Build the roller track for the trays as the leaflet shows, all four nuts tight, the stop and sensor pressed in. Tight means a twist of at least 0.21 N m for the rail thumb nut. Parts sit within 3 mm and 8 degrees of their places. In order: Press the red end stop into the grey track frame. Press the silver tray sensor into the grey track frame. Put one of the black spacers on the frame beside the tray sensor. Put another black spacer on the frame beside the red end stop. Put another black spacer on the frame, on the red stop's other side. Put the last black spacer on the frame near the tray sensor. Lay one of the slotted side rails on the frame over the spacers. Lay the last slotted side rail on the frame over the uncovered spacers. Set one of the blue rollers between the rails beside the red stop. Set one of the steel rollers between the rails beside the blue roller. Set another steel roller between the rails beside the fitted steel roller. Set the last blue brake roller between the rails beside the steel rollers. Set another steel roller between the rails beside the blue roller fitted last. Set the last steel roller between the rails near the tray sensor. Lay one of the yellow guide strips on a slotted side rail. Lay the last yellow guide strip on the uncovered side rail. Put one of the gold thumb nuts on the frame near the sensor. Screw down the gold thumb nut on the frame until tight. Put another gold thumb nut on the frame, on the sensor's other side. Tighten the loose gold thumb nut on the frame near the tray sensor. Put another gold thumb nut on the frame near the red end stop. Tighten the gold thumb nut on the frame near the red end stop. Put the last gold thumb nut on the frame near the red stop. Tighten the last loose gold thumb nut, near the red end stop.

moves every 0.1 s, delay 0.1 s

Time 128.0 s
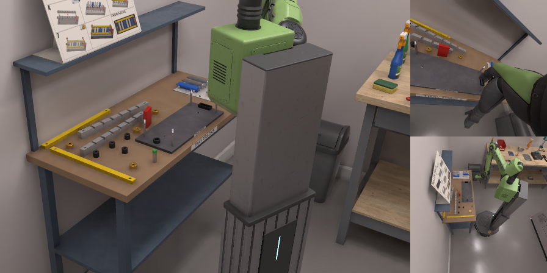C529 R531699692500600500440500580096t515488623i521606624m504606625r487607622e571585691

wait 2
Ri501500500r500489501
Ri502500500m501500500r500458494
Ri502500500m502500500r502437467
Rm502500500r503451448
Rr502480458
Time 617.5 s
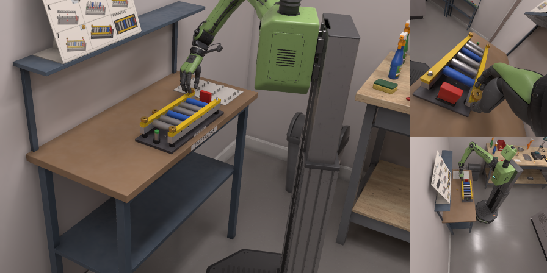C529 R501718743503600499452501412038t515520625i524573625m507574625r490540566e548611758

R499500497504471502500
R498501496504474502500t500505500i500496500m500496500
R498501496502484502500t500506500
R500500498501494501500t500506500i500495500m500496500
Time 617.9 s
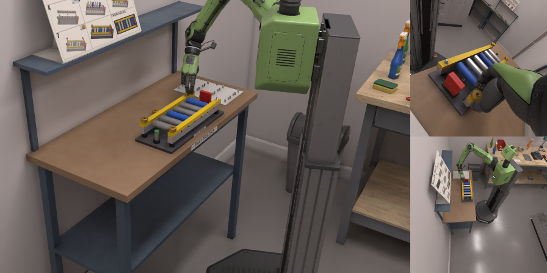C529 R500719742499600505485505401032t515523625i524570625m507571625r490540566e538609754

R501500500500499500500t500501500i500495500m500496500
Ri500495500m500496500
Ri500495500m500496500
Ri500495500m500495500
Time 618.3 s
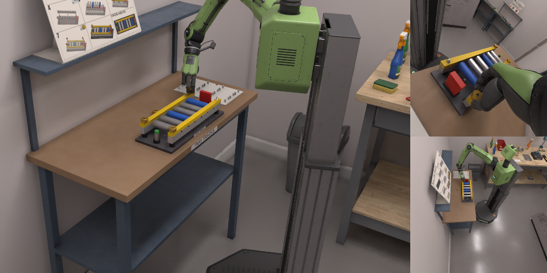C529 R501719742499600505486505401026t515524625i524564625m507566625r490540566e538609754

Ri500495500m500495500
Ri500495500m500495500
Rt500504500i500499500m499500500
Rt502519495i498493497m499494497r500501499
Rt504533488i497486494m499487493r500500497
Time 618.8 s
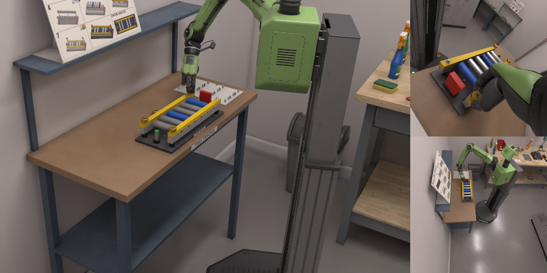C529 R501719742499600505486505401022t515524625i524561626m506563625r490540566e538609754

R500500500500501500500t505541481i496480491m499482490
R499500499499506500500t504539482r500500497
R499500499499512500500i497479491m500481491r500500497
R499500499499514501500t504539482m501482492r500500497
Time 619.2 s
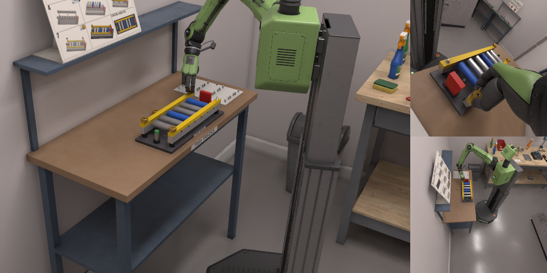C529 R501719742499600504480504402018t514527624i523561625m504561624r490540562e541609755

R499500499499515501500r500500497
R499500499498515500500
R500500499498515499500t508539482i494483493r500501497
R499500499498515499500
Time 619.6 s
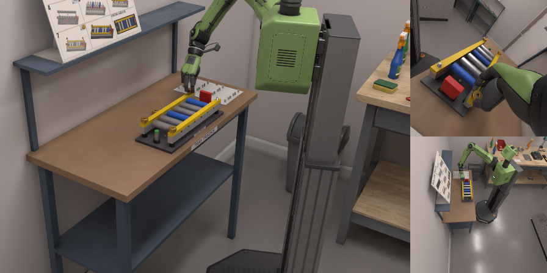C529 R501719742499600502459502409017t511528624i526558625m506562625r490540559e547611758

R499501499497515499500
R499501500497514500500t512539482i496482492m499480490r500501499
R498501500496514499500
R498501500496515498500t516539482r500502499
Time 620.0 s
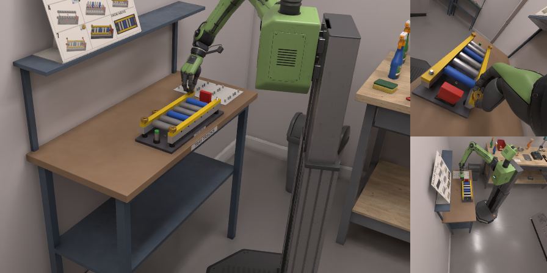C529 R501719742500600498442499419016t507529623i525557625m504562625r490542556e554613760

R498500500496515498500
R498500499495514498500
R498500499494514498500t518538483i493482491
R498500499494514497500
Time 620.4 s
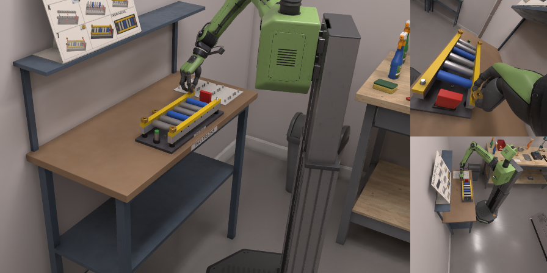C529 R501719743502600491426495433014t506529623i527557625m503561625r490543555e559615761

R498500499495514497500
R498501499497509498500t520538482i498477490
R501501498t519539482i500477490m502485492
R501501498499501500500
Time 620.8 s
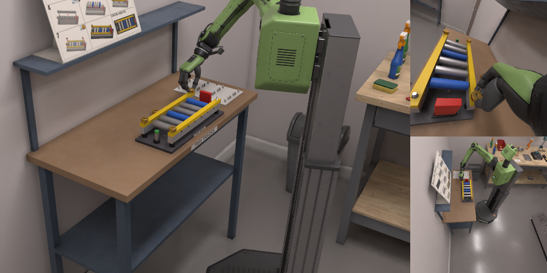C529 R500719743503599486417495444016t508528623i520561625m503558624r490543555e561616762

Ri496476489m501486492
Rt512530489i489481491m500490494
Rt503511498i494493498m499497499
Rt499499500i501500500m499501501
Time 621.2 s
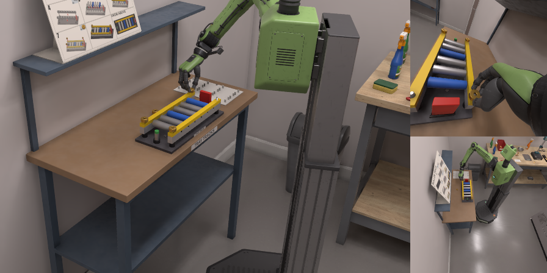C529 R499719744503599486417495445016t512528624i526561626m506558624r490543555e561616762

Rt500498500i503501500m500503501
Rt501498499i502503499m500504500
Rt502498500i501505500m500504500
Rt504492500i499512500m500513500r500498504
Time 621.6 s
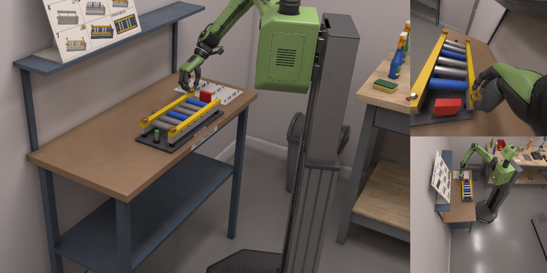C529 R500719743503599485417494445023t510524623i529562625m505561624r490543555e562617762

Rt505493500i498510500m501514500r500497506
Rt504497500i497506500m501509500r500497507
Rt502501500i496502500m501502500r500499506
R500500500500498500500t500502501m500499501r500500504
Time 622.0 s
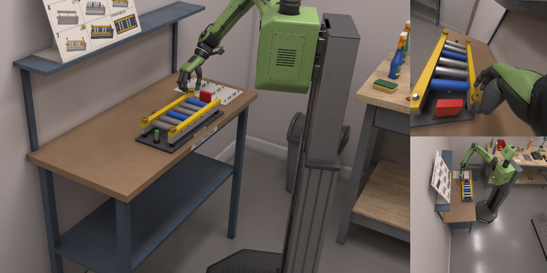C529 R500719742503599485417494445040t515518624i527573625m506575625r490540562e562617762

R502499501503488501500t500502501
R503498501507478502500r500500501
R502498501508473502500t500501500r500500501
R501499500507472502500
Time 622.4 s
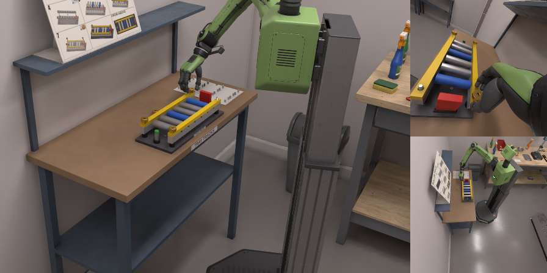C529 R501719743504600492431497428038t515520625i524573625m506574626r490540565e554613760

R500499499506471503500
R500499498505472503500
R500500497505472502500
R499501496504474502500t500504500i500496500m500495500
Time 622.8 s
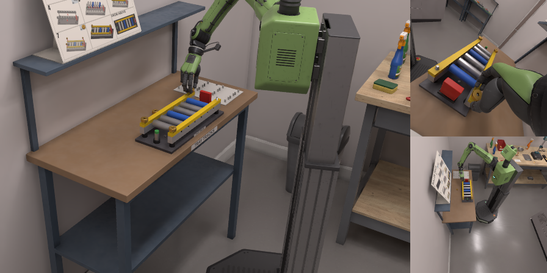C529 R501718743501600502466502406038t515520624i524573625m506574626r490540566e542610756

R499501497502484501500t500505500i500495500
R500500499501494501500t500505500i500495500m500494500
Rt500500499i500495500m500495500
Rt500499500i500495500m500495500
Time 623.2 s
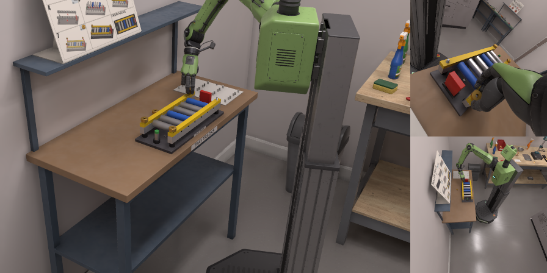C529 R501719742498600505486505401028t515524625i524568625m506568626r490540566e538609754

R500500499t500499500i500495500m500494500
Ri500495500m500494500
Ri500495500m500494500
Ri500495500m500500499
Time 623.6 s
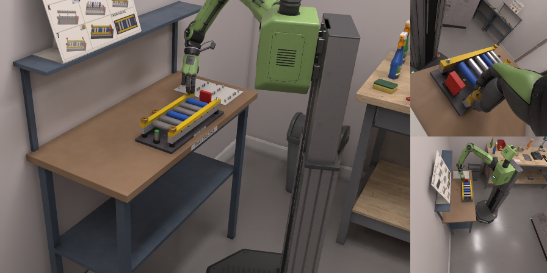C529 R501719742498600505486505401024t515523624i524562625m506562626r490540566e538609754

Rt500502500i500499500m500498499
Rt501517496i498494497m500491496r500500499
Rt503529491i497488495m500485493r500500497
R500500500500501500500t503529490i497486495m499484493
R500499500500506500500t503530489i498486494m499483492r500500497
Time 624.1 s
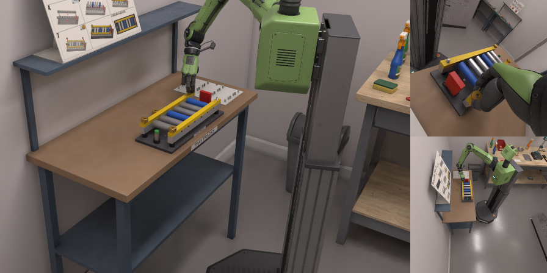C529 R501719742498600505486505401019t515526624i524560625m507561625r490540564e538609754

R500499500499512500500t504533487i497484493m499482491r500500497
R500500500499515500500t506537485i497483493m499480490r500500497
R500500500498515500500t507538483i496482492m497478488r500500497
R501500500498515500500t509538483r500501497
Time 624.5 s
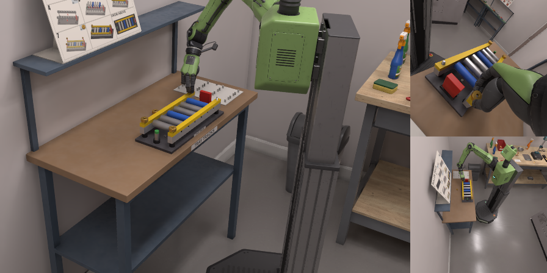C529 R501719742499600504470504405019t512526624i525558625m510561626r490540560e544610756

R500500500498515500500t510539483i496484493
R498500500498515500500
R498500501497515499500r500501498
R498500501497515499500
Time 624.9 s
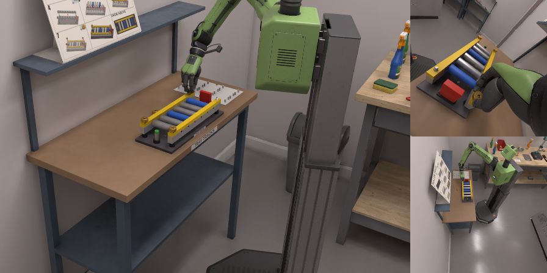C529 R501719742500600500450500413017t511527624i523557624m505562626r490541558e551612759

R497500501497515499500
R497500501496515499500t512538483r499501499
R498500501496515498500
R498500501495515498500
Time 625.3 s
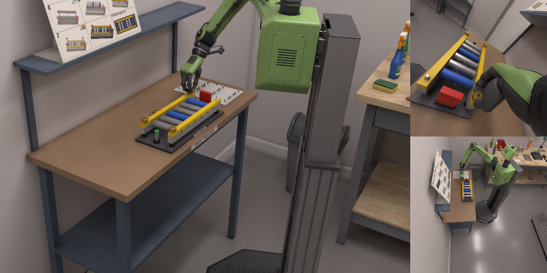C529 R501719742501600494433496426017t509527623i523557624m505562626r490543556e557614761

R498500501495514497500t515537483m500477487
R498500501495514497500
R498500501495513497500t517537483
R498500501497509498500
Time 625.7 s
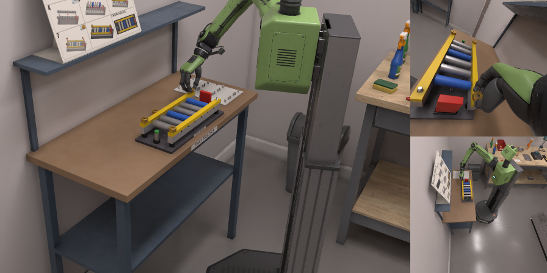C529 R500719742503599487420494440017t508527623i523557624m506561626r489543556e561616762

Rt518538483m499476487
hold
Rt519538483i497484493
Rt515530490i498488495m501482491
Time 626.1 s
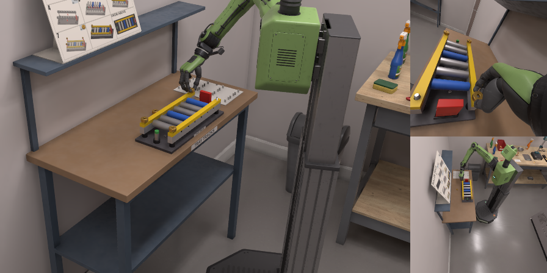C529 R500719742504599485417494444017t509527623i523557624m504561626r489543556e561616762

Rt505511498i499496499m501494498
Rt499499500i499501500m500501500
Rt499498500i499502500m499502500
Rt500498500i500503500m499503500
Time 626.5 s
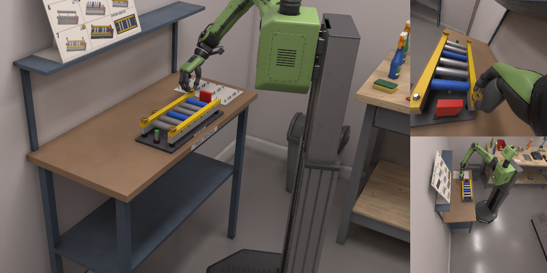C529 R500719742504599485417494445022t508524623i524560625m505563626r489543556e561616762

Rt501497500i500504500m500504500
Rt504492500i500513500m500510499r500498504
Rt506494500m501509499r501499505
Rt505499501m501506500r501499505
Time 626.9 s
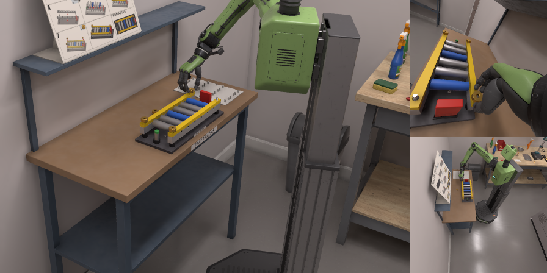C529 R500719742503599485417494445038t511518623i524571625m505572625r490541559e561617762

Rm501502500r500499506
Rt502503501m501500500r500499505
Rr500499504
hold
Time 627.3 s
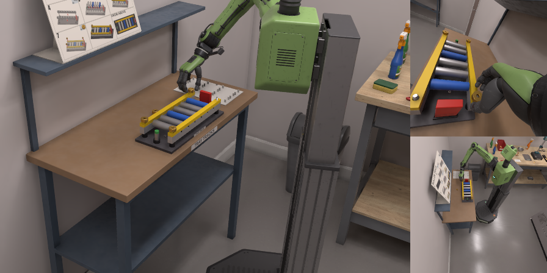C529 R500719742503599485417494445038t515520625i524573625m506573625r490540566e561617762

hold
R500493500497496500500t500499500i500501500m500501500
R499486503494493501500
R497483515495494505500
R495484527497497510500
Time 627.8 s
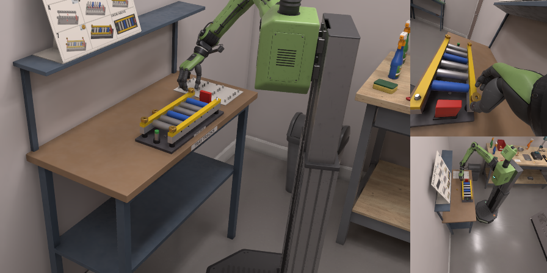C529 R500715743503598480420490440039t515520625i524574625m506574625r490540566e562617762

R495487537499500513500
R496490541502503514500
R496491535502503512500
R497492525502502509500
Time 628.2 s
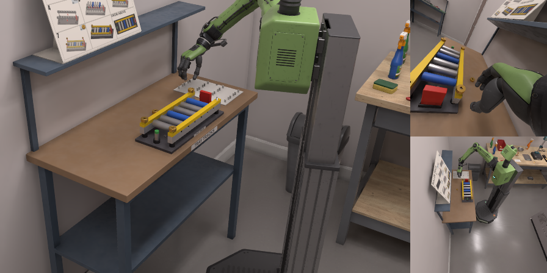C529 R498710759484597481423476441040t515519625i524574625m506574625r490540566e571622763

R498495513502501505500
hold
R500500500
hold
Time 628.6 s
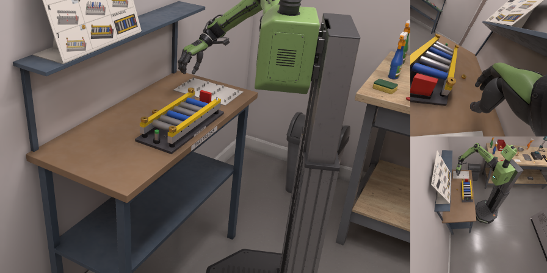C529 R497708764478596483424472441040t515519625i524574625m506574625r490540566e573624763

hold
R500505499e500505500
R500513499e500513500
R500521500e501520500
R499526501e501524500
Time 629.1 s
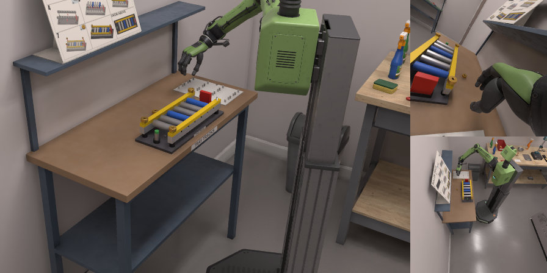C529 R497712764478596483424472441040t515519625i524574625m506574625r490540566e573629763

R499527501e501524500
R499525500e501523500
R499523500e500522500
R499519500e499521500
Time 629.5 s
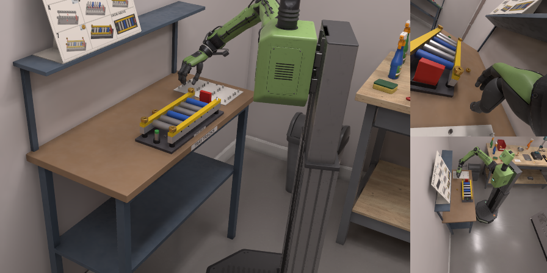C529 R497723764478596484424473441040t515519625i524574625m506574625r490540566e573639763

R499511501e499514500
R499503500
hold
hold
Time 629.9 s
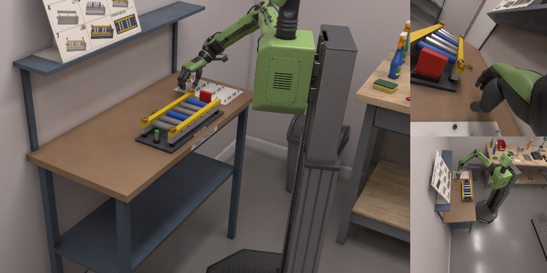C529 R497727765478596483424472441040t515519625i524574625m506574625r490540566e573642763

hold
hold
B502500506
B507500521
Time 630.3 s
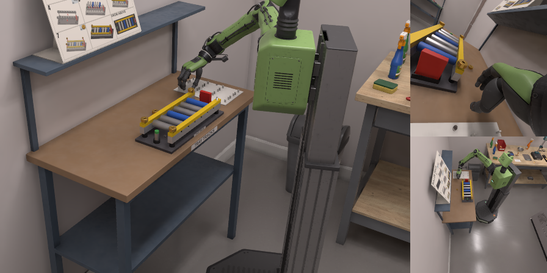C529 R497727764478596483424472441040t515519625i524574625m506574625r490540566e572642763

B513500539
R496500498 B517501552
B519501556
B517501549
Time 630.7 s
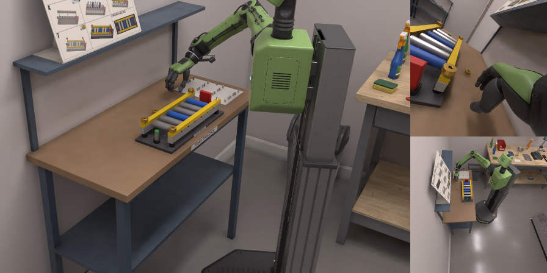C529 R475727753480596480432472432040t515519625i524574625m506574625r490540566e547642760

B512500534
R503499501 B505500515
R504499502
R503500502
